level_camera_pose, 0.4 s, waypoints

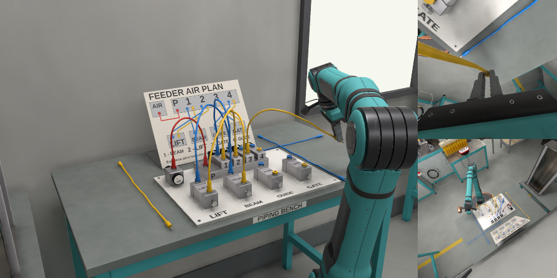R 433 483 1293, 32 94 11, -10 -8 99, 12. Camera 623, -1 35 94, 100 3 0
R608621573532594511490492599012

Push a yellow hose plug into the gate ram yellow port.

R592606565473595513510489599000
